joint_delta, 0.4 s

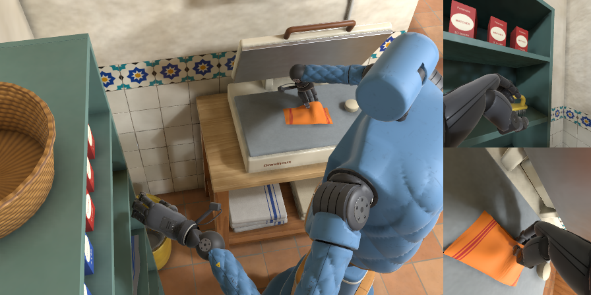R joints 34 41 -46 63 33 -90 66, 414 -468 42, -54 11 -83, 41 -83 -38, 0, tips 23 57 115, 26 71 127, 6 67 125, -15 74 121. L joints -31 58 24 128 1 -25 101, 465 422 398, 77 -38 -52, -64 -54 -55, 43, tips 17 -17 123, 26 -76 125, 6 -76 125, -15 -76 121. Torso joints 629. Camera -81 843 1431, 38 -51 -77, -82 -58 -1

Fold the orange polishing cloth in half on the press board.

R470522528537523545508500t503512491i499489498m500500500r500499500 L500500500500500500500499t500501500i500500500m500500500r500500500
